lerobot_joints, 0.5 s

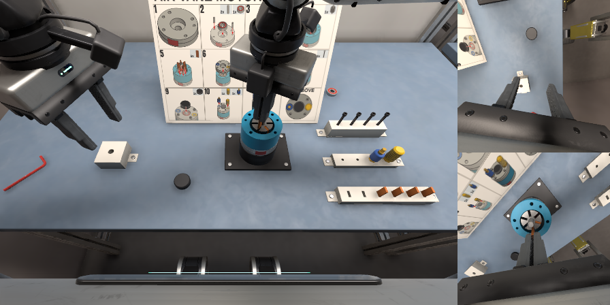R joints 102 28 -97 111 -80 85 112, 375 -61 159, 0 0 -100, -50 -87 0, 3. L joints 108 59 -94 132 -75 93 -38, 313 199 193, 0 0 -100, -93 36 0, 50. Torso joints 378. Base. Head 0 57. Camera 110 0 437, 54 0 -84, 0 -100 0
{"right_j1.pos": 102.3, "right_j2.pos": 27.5, "right_j3.pos": -96.7, "right_j4.pos": 110.9, "right_j5.pos": -80.1, "right_j6.pos": 85.4, "right_j7.pos": 112.3, "right_grip.pos": 3, "left_j1.pos": 108.0, "left_j2.pos": 59.5, "left_j3.pos": -93.5, "left_j4.pos": 132.3, "left_j5.pos": -75.0, "left_j6.pos": 92.7, "left_j7.pos": -38.4, "left_grip.pos": 46, "t1.pos": 377.8, "forward.pos": 0.0, "left.pos": 0.0, "turn_left.pos": 0.0, "pan.pos": 0.0, "tilt.pos": 57.3}

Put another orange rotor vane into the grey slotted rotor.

{"right_j1.pos": 101.8, "right_j2.pos": 27.4, "right_j3.pos": -97.0, "right_j4.pos": 110.7, "right_j5.pos": -80.7, "right_j6.pos": 85.1, "right_j7.pos": 112.2, "right_grip.pos": 0, "left_j1.pos": 108.0, "left_j2.pos": 59.5, "left_j3.pos": -93.5, "left_j4.pos": 132.3, "left_j5.pos": -75.0, "left_j6.pos": 92.7, "left_j7.pos": -38.4, "left_grip.pos": 46, "t1.pos": 377.7, "forward.pos": 0.1, "left.pos": 0.1, "turn_left.pos": 0.0, "pan.pos": 0.0, "tilt.pos": 57.2}
